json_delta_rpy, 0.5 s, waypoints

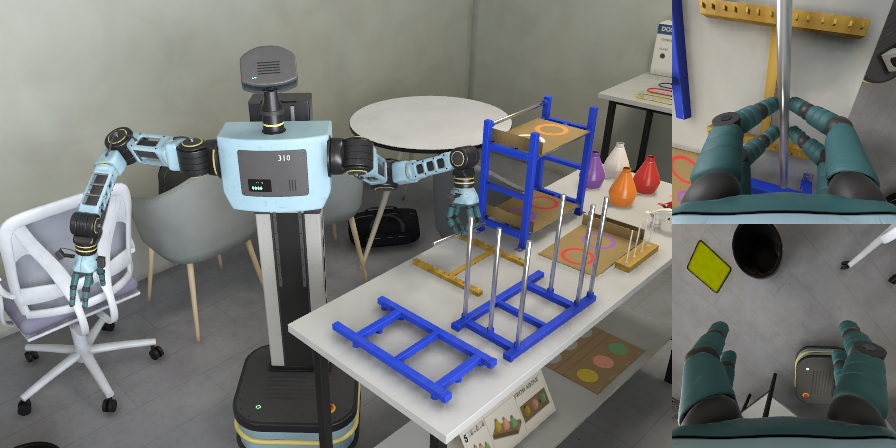R 251 -560 -6, 8 -15 -99, -100 0 -8, 112, tips 19 -66 131, 19 66 131, -19 66 131, -19 -66 131. L 59 550 95, 26 1 -97, -57 -81 -16, 6, tips 19 11 131, 19 -12 131, -19 -11 131, -19 12 131. Base. Camera 1833 323 1063, -88 -8 -47, -7 100 -4

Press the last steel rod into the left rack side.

{"right": {"position": {"x": 0.0, "y": 0.2, "z": 0.1}, "thumb": {"thumb_x": 0.0, "thumb_y": 0.1, "thumb_z": 0.0}, "index": {"index_x": 0.0, "index_y": -0.2, "index_z": 0.1}, "middle": {"middle_x": 0.0, "middle_y": -0.1, "middle_z": 0.0}, "ring": {"ring_x": 0.0, "ring_y": 0.1, "ring_z": 0.0}}, "left": {"position": {"x": 45.9, "y": 35.9, "z": 59.0}, "rotation": {"roll": -7.1, "pitch": -30.5, "yaw": 20.9}, "grip": 0.00, "thumb": {"thumb_x": 0.0, "thumb_y": -11.2, "thumb_z": -4.6}, "index": {"index_x": 0.0, "index_y": 15.2, "index_z": -7.3}, "middle": {"middle_x": 0.0, "middle_y": 13.3, "middle_z": -6.0}, "ring": {"ring_x": 0.0, "ring_y": -13.9, "ring_z": -6.7}}, "base": {"forward": -0.3, "left": 0.2, "turn_left": 0.0}}
